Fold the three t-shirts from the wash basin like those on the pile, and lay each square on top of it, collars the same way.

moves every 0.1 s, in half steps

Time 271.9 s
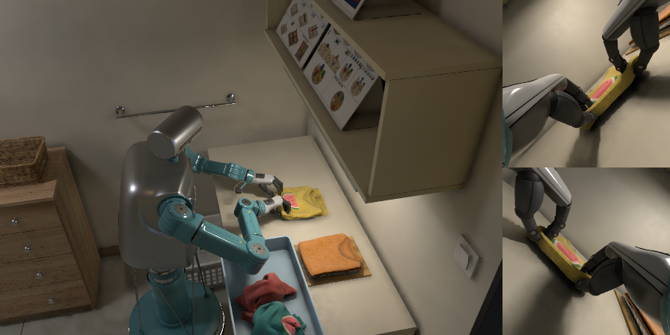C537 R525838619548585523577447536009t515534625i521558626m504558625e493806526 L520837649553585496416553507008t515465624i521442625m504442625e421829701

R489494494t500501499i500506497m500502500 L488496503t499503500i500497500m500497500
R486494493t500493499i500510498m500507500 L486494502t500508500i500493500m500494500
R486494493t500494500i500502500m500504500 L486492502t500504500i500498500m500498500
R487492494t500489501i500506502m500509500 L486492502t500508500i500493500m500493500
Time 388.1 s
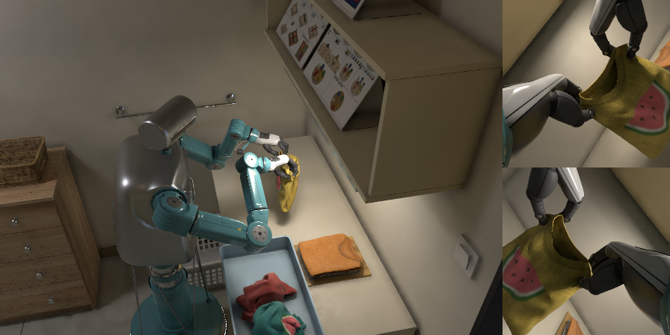C537 R531781607549587509574453549003t516541622i522558625m504558625e495784528 L524781642549586509414547519000t516458622i521442624m504443624e450807679

B499450501
B499444501
B500439501
B500435500
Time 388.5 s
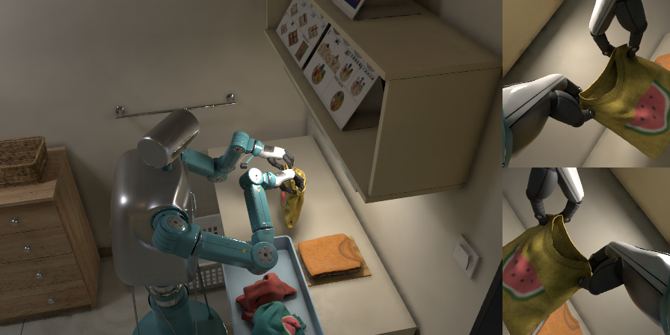C537 R535781582549587509574453549003t516541622i522558625m504558625e500784504 L528781617549586509414547519000t516458622i521442624m504443624e454807655

B499434500
B499435501
B499438501
B499442500
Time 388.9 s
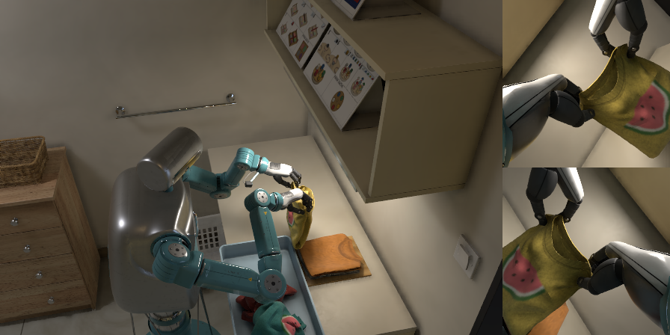C537 R539781554549587509574453549003t516541622i522558625m504558625e504784476 L533781589549586509414547519000t516458622i521442624m504443624e458807627

B499447500
B499455501
B500464501
B500474500
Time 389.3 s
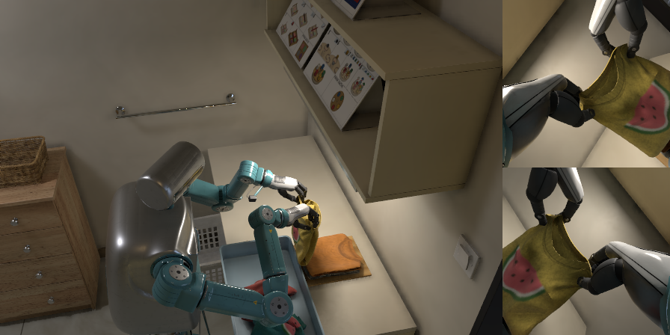C537 R543781536549587510573453549003t516541622i522558625m504558625e508784456 L536781571549586509414547519000t516458622i521442624m504443624e462807607

B500484500
hold
hold
hold
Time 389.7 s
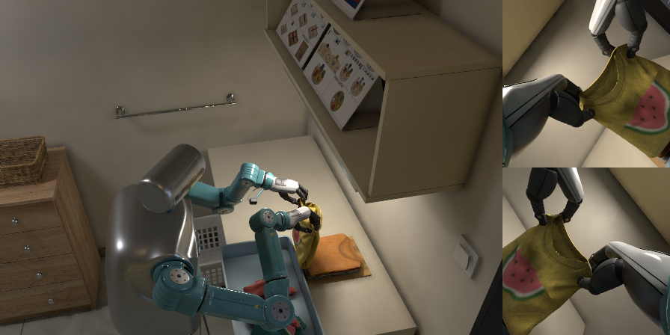C537 R543781534549587509573453549003t516541622i522558625m504558625e509784452 L536781569549586509414547518000t516458622i521442624m504443624e462807603

hold
hold
R500500500
hold
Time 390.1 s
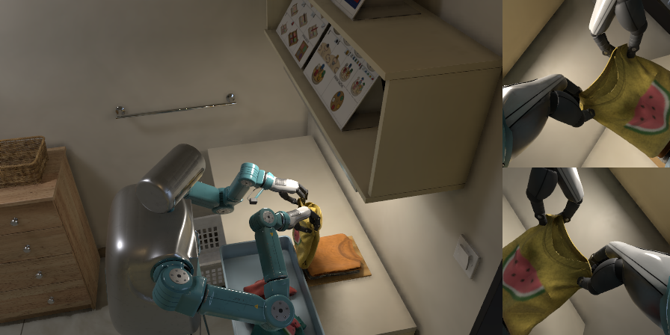C537 R543781534549587509574453549003t516541622i522558625m504558625e509784452 L536781569549586509414547518000t516458622i521442624m504443624e462807603

hold
hold
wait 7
R503500501
R509506505501500502500 L508506503499500503500
